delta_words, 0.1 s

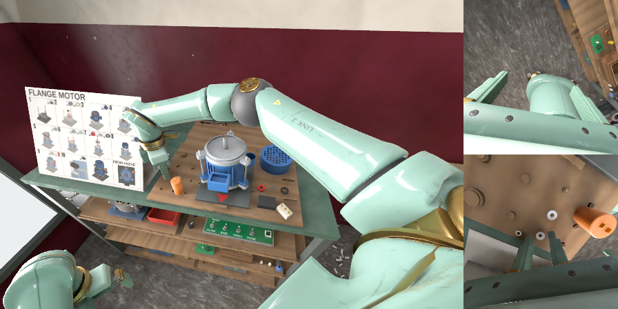R -226 432 381, 1 100 -1, 49 -1 -87, 27. L -333 575 69, 0 100 0, 83 0 56, 110. Base. Head -34 43. Camera 1323, 0 68 74, 100 0 0

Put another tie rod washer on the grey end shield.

R down 10 tipaway 0 L right 0 B500500500
